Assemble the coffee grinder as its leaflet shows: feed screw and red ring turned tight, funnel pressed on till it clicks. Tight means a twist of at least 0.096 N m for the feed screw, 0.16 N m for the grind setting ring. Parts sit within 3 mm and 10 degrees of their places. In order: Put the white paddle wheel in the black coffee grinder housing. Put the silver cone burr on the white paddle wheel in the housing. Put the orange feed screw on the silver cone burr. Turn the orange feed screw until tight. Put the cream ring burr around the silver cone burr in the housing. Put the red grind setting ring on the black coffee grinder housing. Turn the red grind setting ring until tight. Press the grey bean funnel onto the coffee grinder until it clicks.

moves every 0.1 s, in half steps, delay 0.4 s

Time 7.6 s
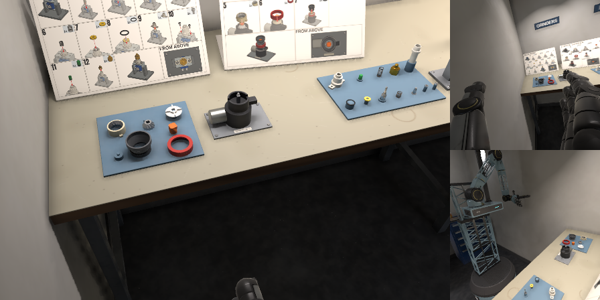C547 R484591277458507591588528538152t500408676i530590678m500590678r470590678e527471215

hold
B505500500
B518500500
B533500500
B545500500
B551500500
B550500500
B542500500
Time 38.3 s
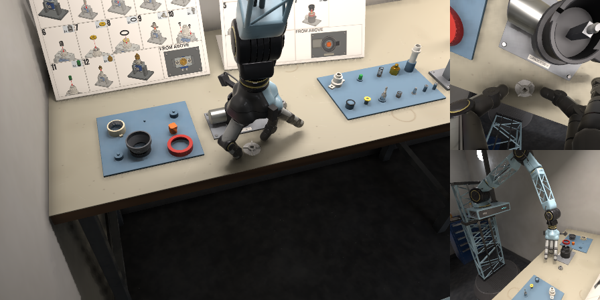C547 R514671413502600502577498564057t500457666i530624657m500538667r470624657e525501355

Rt500501503m500498499
R504508502t500502504i500496504m500494499r500497502
Rt500500503i500501500m500500501r500500499
Rt500502498m500500499r500501499
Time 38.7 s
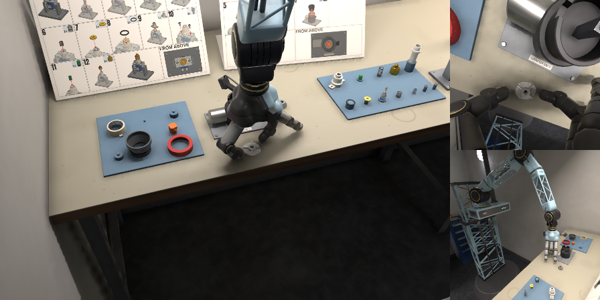C547 R514673413501600501577498564052t500461660i530624657m500536661r470624657e526503356

Rt500505497m500498499
Rt500508498m500493499
Rt500510500m500490500
Rt500509500m500489500
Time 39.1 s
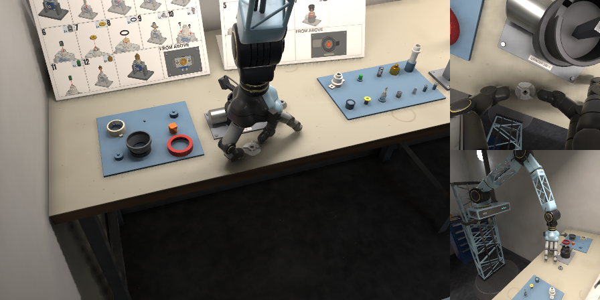C547 R514673413501600501577498564048t500462661i530624658m500533661r470623658e526503356

Rt500505500m500495500
Rt500499500m500498499
Rt500501498i500499500m500495497r500496503
Rt500502498i500495504m500494496r500493506
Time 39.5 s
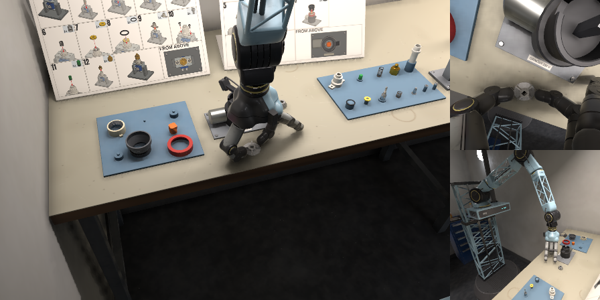C547 R515674413502600502577497564033t500470658i530623659m500526660r470625657e525503356

Rt500503499i500493506m500494497r500492506
Ri500495504r500492506
Ri500497502r500492506
Ri500496503r500492505
R500500500r500492505
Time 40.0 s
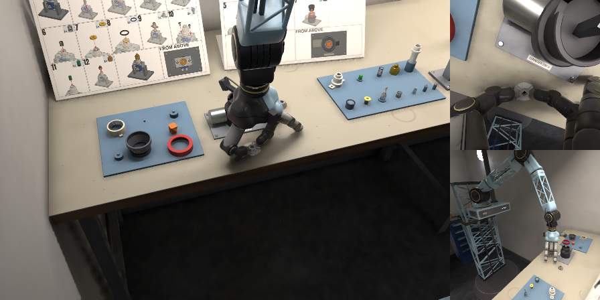C547 R515674413502600502577497564031t500470658i530618662m500525660r470621660e525503356

R500490500i500496503r500492505
R500476500498498501500
R498456504498492501500r500493504
R498438510498486501500r500493504
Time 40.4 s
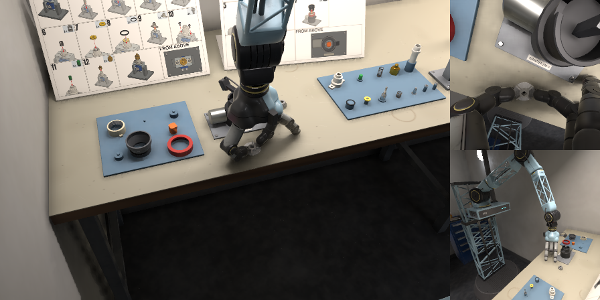C547 R515674414502600502577497564031t500470658i530614666m500525660r470613666e525503356

R492420528500478500500
R486414546500474500500
R479420565500472500500
R476436577500472500500
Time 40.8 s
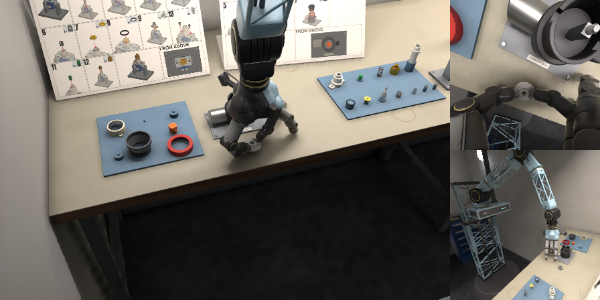C547 R515669414502600502575497566031t500470658i530611668m500525660r470605671e526500354

R475462579500476500500
R477486572500480500500
R484510550500484500500
R491520526500490500500
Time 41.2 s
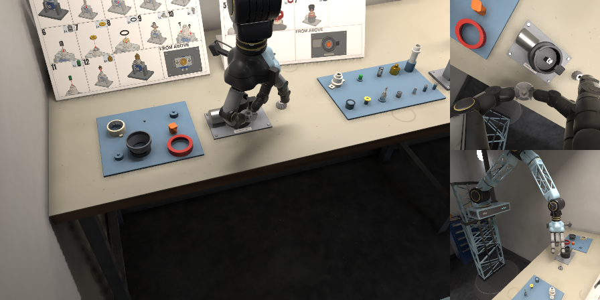C547 R512652422501600503563497578031t500470658i530611668m500525660r470600674e530492351

R498516507
hold
R500500500
hold
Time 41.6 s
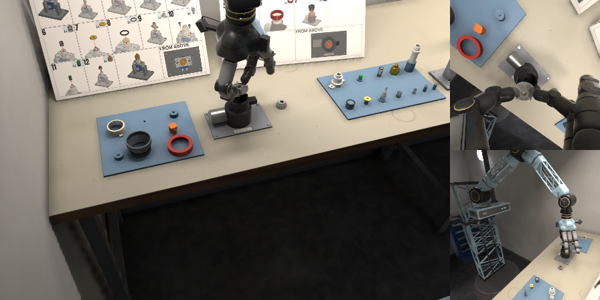C547 R507648437501600502550497587031t500470658i530611668m500525660r470600674e532497357

hold
R501504502500498500500
R501508502498498501500
R501510502
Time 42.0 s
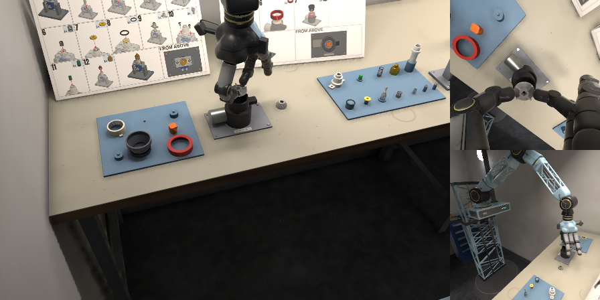C547 R507650438501600502548497588031t500470658i530611668m500525660r470600674e532499358

R501510502
R500508500
R500508500
R500508500
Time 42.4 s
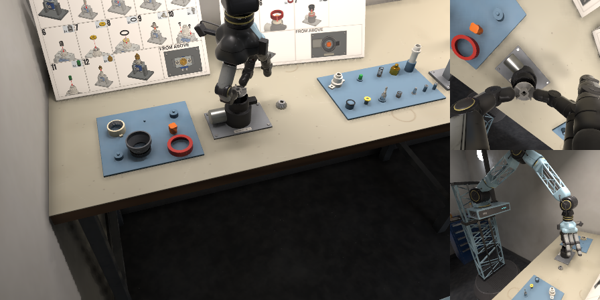C547 R507651438501600502548498588031t500470658i530611668m500525660r470600674e532499359

R502506499
R500504500
R500504500
hold
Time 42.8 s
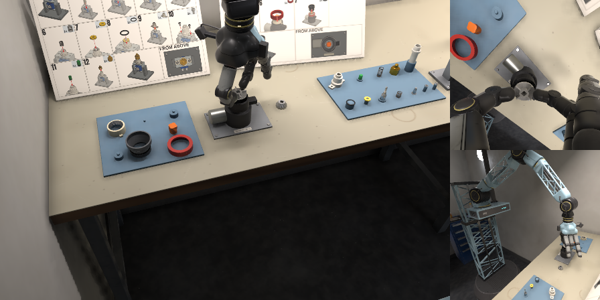C547 R507653438501600502547498588031t500470658i530611668m500525660r470600674e532501360

R500502500
hold
hold
hold
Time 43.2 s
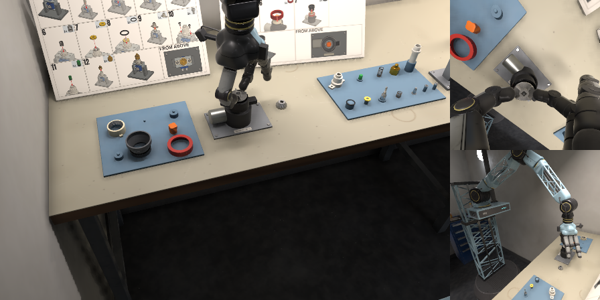C547 R507654438501600502548498588031t500470658i530611668m500525660r470600674e532501360

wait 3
R501498502
hold
hold
R500500500
Rt500502499m500498499
Rt500500499m500500501
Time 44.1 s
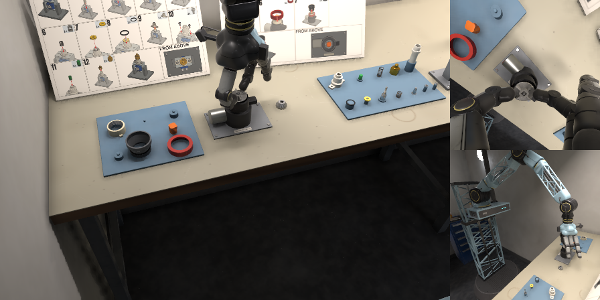C547 R507654438501600502547498588031t500470658i530611668m500524660r470600674e532501360

Rt500499500m500501500
hold
Rt500498500i500502499m500503499r500503498
Rt500495500i500508494m500506500r500514492
Rt500494500i500510492m500508500r500516490
Rt500496500m500507500r500515490
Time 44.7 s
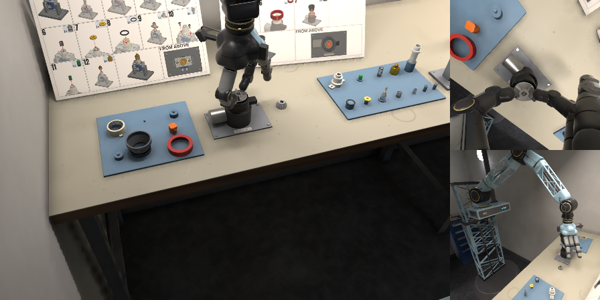C547 R507654438501600502548498588032t500470658i530611668m500525661r470600674e532501360

Rm500504500r500512491
Ri500505496r500509493
Ri500505496
Ri500505496
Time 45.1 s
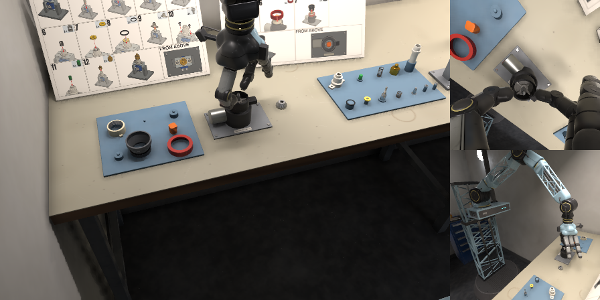C547 R507654438501600502548498588041t500466658i530616664m500530660r470611667e532501360

Ri500503497r500501499
Rr500501499
hold
R507492502500498500500t500496505m500504505
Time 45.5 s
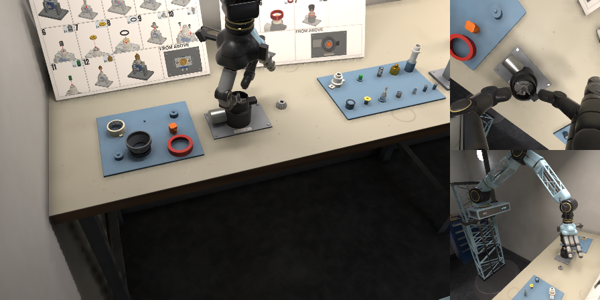C547 R507654438501600502548498588047t500464658i530621660m500534660r470623658e532501360

R516476507500496500500t500493510m500508510
R539470519500492500500t500491513m500506512
R568478534502486499500t500494511m500507511
R593500545502482499500t500497506m500504506
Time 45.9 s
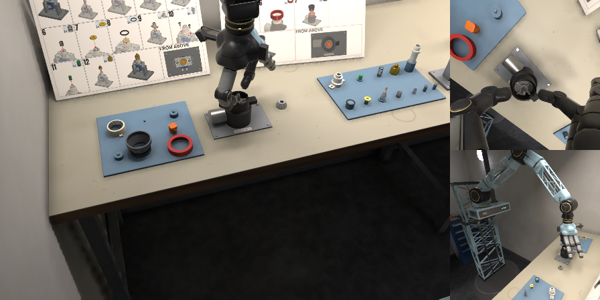C547 R507654438501600502548498588047t500464658i530624657m500534660r470624657e532501360

R603520552500478500500t500499503
R594542547500478500500
R571562535500482500500t500501499
R539566519502486499500t500501499
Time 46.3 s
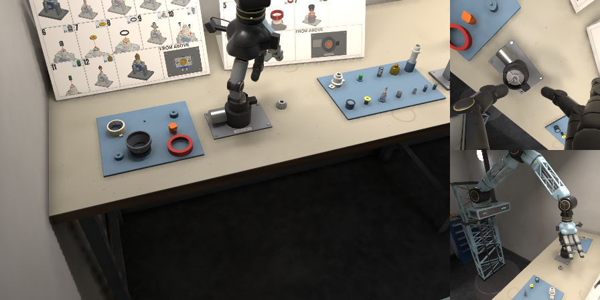C547 R515649442501600503542497591065t500455671i530624657m500543673r470624657e537498362

R518554509502490499500t500500499
R504532502503494500500
hold
hold
